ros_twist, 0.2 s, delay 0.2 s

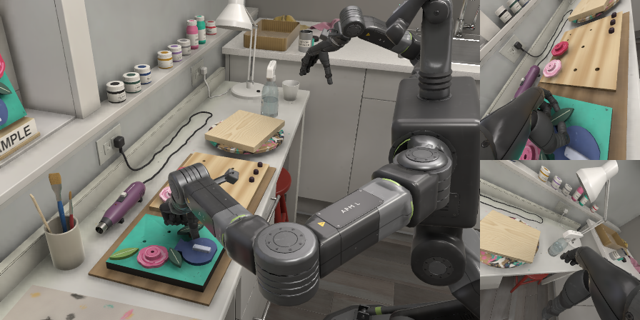R 390 -447 984, 0 1 -100, 88 -48 0, 96, tips 15 -12 123, 21 106 124, 4 106 125, -13 107 122, -28 104 102. L 534 239 804, -9 0 -100, -74 67 7, 11, tips 18 -29 106, 18 -64 108, 6 -45 62, -10 -42 56, -22 -42 51. Base. Camera 129 1005 1500, 30 -81 -50, -94 -34 1

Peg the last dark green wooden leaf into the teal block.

right_twist: {linear: {x: 0.000, y: 0.000, z: 0.000}, angular: {x: 0.00, y: 0.00, z: 0.00}}
right_gripper: {position: 0.096}
right_thumb: {thumb_x: 0.000, thumb_y: 0.000, thumb_z: 0.000}
right_index: {index_x: 0.000, index_y: 0.000, index_z: 0.000}
right_middle: {middle_x: 0.000, middle_y: 0.000, middle_z: 0.000}
right_ring: {ring_x: 0.000, ring_y: 0.000, ring_z: 0.000}
right_little: {little_x: 0.000, little_y: 0.000, little_z: 0.000}
left_twist: {linear: {x: -0.001, y: -0.001, z: -0.005}, angular: {x: 0.00, y: 0.00, z: 0.00}}
left_gripper: {position: 0.000}
left_thumb: {thumb_x: 0.000, thumb_y: 0.000, thumb_z: 0.000}
left_index: {index_x: 0.000, index_y: 0.000, index_z: 0.000}
left_middle: {middle_x: 0.000, middle_y: 0.000, middle_z: 0.000}
left_ring: {ring_x: 0.000, ring_y: 0.000, ring_z: 0.000}
left_little: {little_x: 0.000, little_y: 0.000, little_z: 0.000}
cmd_vel: {linear: {x: 0.000, y: 0.000}, angular: {z: 0.00}}
